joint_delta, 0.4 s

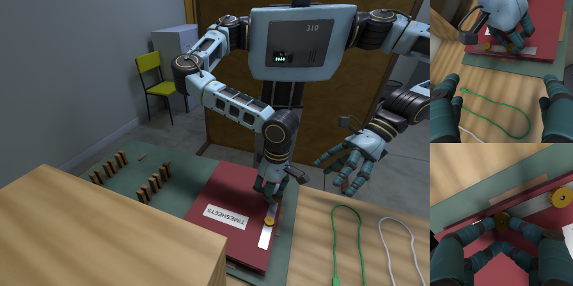R joints 75 23 -95 86 -103 78 -78, 480 -65 54, 0 0 -100, 79 -61 0, 17, tips 19 -16 129, 19 18 130, -19 5 126, -19 -5 126. L joints 70 59 -89 117 -105 38 -126, 477 81 140, 33 -59 -74, -93 -5 -37, 112, tips 18 66 131, 19 -66 131, -19 -67 131, -19 66 131. Torso joints 747. Base. Camera 901 -129 519, -80 -17 -57, -18 98 -5

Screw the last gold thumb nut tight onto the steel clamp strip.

R485496517510482511787485t500526486i500459473m500473481r500527481 L500500500500499500500500t500500500i500500500m500500500r500500500 B500500500
